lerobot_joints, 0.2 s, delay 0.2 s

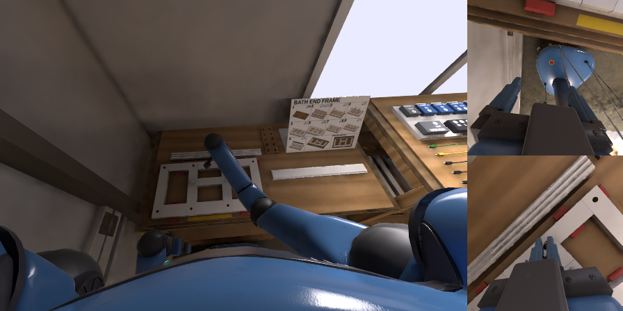R joints -31 25 80 -18 -96 60, 577 3 898, 29 -18 -94, -54 -84 0, 11. L joints 3 -44 141 0 -97 -3, 174 220 864, 0 0 -100, 0 -100 0, 94. Torso joints 707. Base. Head -4 56. Camera 101 -5 1621, 56 -4 -83, -7 -100 0
{"right_j1.pos": -30.9, "right_j2.pos": 25.4, "right_j3.pos": 80.0, "right_j4.pos": -17.7, "right_j5.pos": -95.9, "right_j6.pos": 60.0, "right_grip.pos": 11, "left_j1.pos": 2.7, "left_j2.pos": -44.1, "left_j3.pos": 141.2, "left_j4.pos": 0.1, "left_j5.pos": -97.0, "left_j6.pos": -2.6, "left_grip.pos": 100, "t1.pos": 707.0, "forward.pos": 0.0, "left.pos": 0.0, "turn_left.pos": 0.0, "pan.pos": -4.2, "tilt.pos": 56.0}

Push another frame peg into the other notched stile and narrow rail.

{"right_j1.pos": -31.1, "right_j2.pos": 25.1, "right_j3.pos": 78.2, "right_j4.pos": -17.7, "right_j5.pos": -94.0, "right_j6.pos": 60.9, "right_grip.pos": 0, "left_j1.pos": 2.7, "left_j2.pos": -44.1, "left_j3.pos": 141.3, "left_j4.pos": 0.1, "left_j5.pos": -97.0, "left_j6.pos": -2.5, "left_grip.pos": 100, "t1.pos": 707.0, "forward.pos": 0.2, "left.pos": 0.2, "turn_left.pos": 0.0, "pan.pos": -4.2, "tilt.pos": 56.0}
